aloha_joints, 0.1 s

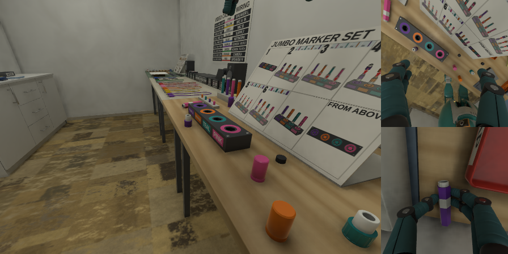R joints 77 70 -64 32 -91 80 94, 526 -640 19, -5 -11 -99, 41 91 -12, 20, tips 0 -20 146, 12 18 147, -12 18 147. L joints 113 52 -57 71 -85 113 -43, 564 176 312, 0 0 -100, 0 -100 0, 126, tips 0 75 145, 12 -74 147, -12 -74 147. Torso joints 435. Base. Head 38 24. Camera 176 57 207, 72 56 -40, 62 -79 0
[1.978, 0.910, -1.003, 1.241, -1.482, 1.979, -0.752, 1.00, 0.000, 0.075, 0.145, 0.012, -0.074, 0.147, -0.012, -0.074, 0.147, 1.335, 1.227, -1.112, 0.566, -1.590, 1.402, 1.638, 0.16, 0.000, -0.020, 0.146, 0.012, 0.018, 0.147, -0.012, 0.018, 0.147, 0.435, 0.000, 0.000, 0.000, 0.663, 0.416]

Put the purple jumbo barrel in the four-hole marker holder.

[1.980, 0.910, -1.003, 1.240, -1.482, 1.979, -0.752, 1.00, 0.000, 0.075, 0.145, 0.012, -0.074, 0.147, -0.012, -0.074, 0.147, 1.335, 1.224, -1.114, 0.564, -1.593, 1.400, 1.637, 0.04, 0.000, -0.012, 0.142, 0.012, 0.014, 0.145, -0.012, 0.013, 0.145, 0.435, 0.000, 0.000, -0.001, 0.662, 0.414]
